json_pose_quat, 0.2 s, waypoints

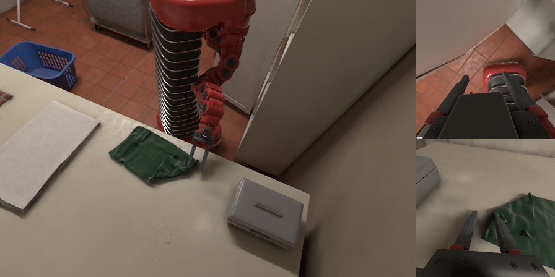R -267 -704 936, -52 -63 -57, -77 63 0, 39. L 407 169 697, 0 0 -100, 0 -100 0, 80. Camera -451 -1032 1750, 29 45 -84, 92 -38 12
{"right": {"position": [-0.267, -0.704, 0.936], "rotation": [0.416, 0.379, -0.802, 0.198], "gripper": 0.039}, "left": {"position": [0.407, 0.169, 0.697], "rotation": [0.001, -1.000, 0.000, 0.001], "gripper": 0.080}}

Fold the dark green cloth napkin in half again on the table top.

{"right": {"position": [-0.276, -0.685, 0.962], "rotation": [0.419, 0.364, -0.811, 0.189], "gripper": 0.072}}
